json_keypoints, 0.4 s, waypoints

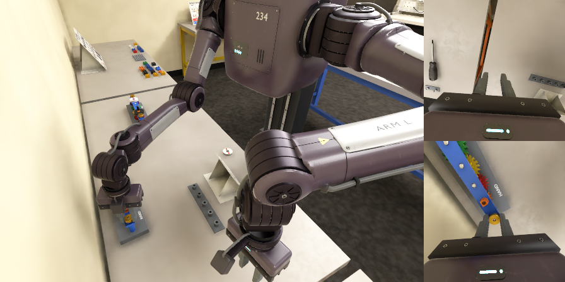R 565 -20 86, -1 0 -100, -84 54 1, 24. L 430 344 211, 0 0 -100, 0 -100 0, 28. Base. Camera 630 475 699, -49 -63 -60, -79 61 0
{"right": {"points": [565.7, -19.7, 205.8, 583.2, -31.7, 85.7, 546.3, -8.3, 85.9]}, "left": {"points": [429.4, 344.2, 330.7, 429.7, 320.1, 210.7, 429.8, 367.9, 210.6]}, "base": [0.0, 0.0, 0.000]}

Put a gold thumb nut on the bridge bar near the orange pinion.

{"right": {"points": [566.2, -20.2, 205.9, 589.5, -36.0, 85.8, 540.8, -5.2, 86.1]}, "left": {"points": [429.4, 343.8, 330.8, 429.7, 319.7, 210.8, 429.9, 367.6, 210.8]}}
